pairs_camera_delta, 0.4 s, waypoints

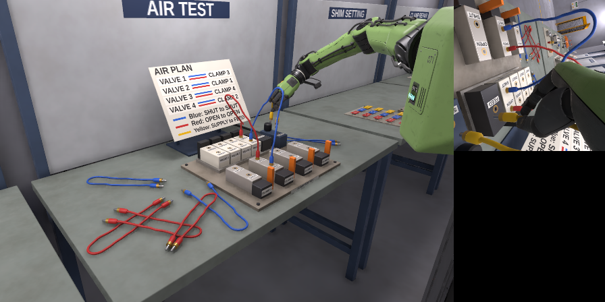R 188 -177 1244, -58 64 50, -40 31 -86, 0, tips 19 39 124, 21 57 126, 6 32 90, -10 39 107. Base. Camera 1361, 0 -92 -39

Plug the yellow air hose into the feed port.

position x=+1 y=+1 z=+0 rotation rx=-0.2 ry=+0.0 rz=+0.0 thumb thumb_x=+1 thumb_y=+2 thumb_z=-1 index index_x=+0 index_y=-3 index_z=-1 middle middle_x=+0 middle_y=+1 middle_z=+2 ring ring_x=+0 ring_y=-2 ring_z=-2 | base forward=+0 left=+0 turn_left=+0.0
